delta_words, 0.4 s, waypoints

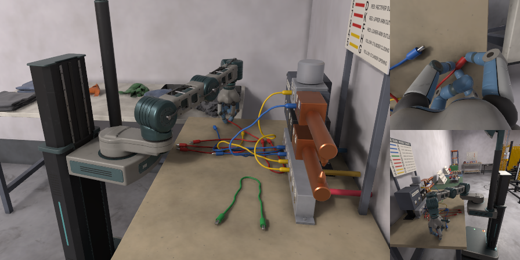R 148 577 1537, -1 100 4, 91 -1 41, 4, tips 0 -11 159, 44 0 157, 0 12 158, 23 0 98. Base. Camera 601, -1 38 93, 100 2 0

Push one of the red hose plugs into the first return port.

R right 1 down 3 tipaway 0 close 4t500502497i501500499m500488494r500500501 B500500500
